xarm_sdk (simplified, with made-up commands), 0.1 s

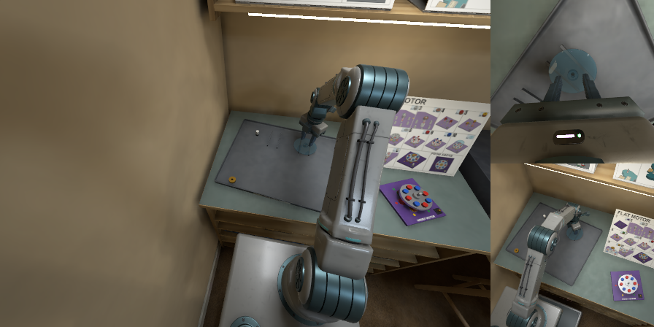R 643 -15 53, 0 -1 -100, -72 -69 1, 41. Base. Camera -4 163 682, 59 11 -80, 18 -98 0
arm.set_servo_cartesian([642.6, -14.7, 53.0, 179.6, -0.2, -46.4])
arm.set_gripper_position(313)
base.move(0.0, 0.0, 0.0)

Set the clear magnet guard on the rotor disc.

arm.set_servo_cartesian([642.7, -14.6, 50.1, 179.6, -0.2, -46.4])
base.move(-0.1, 0.0, 0.0)
